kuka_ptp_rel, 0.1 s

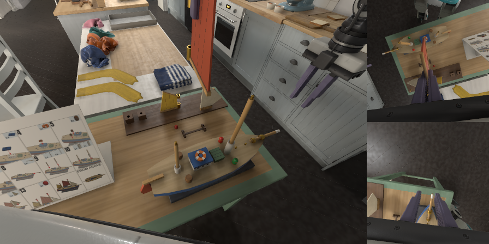R joints 111 38 -115 68 -70 85 -96, 573 -303 238, 1 1 -100, -85 -52 -1, 36. L joints 128 4 -94 51 123 -113 -107, 474 39 490, -1 0 -100, -37 93 0, 3. Torso joints 409. Base. Head 9 51. Camera 146 13 572, 62 10 -77, 16 -99 0

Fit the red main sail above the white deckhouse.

L: PTP_REL {A1 0.26, A2 -0.29, A3 0.40, A4 0.53, A5 0.05, A6 0.08, A7 -3.15}
L: GRIP(0.7)
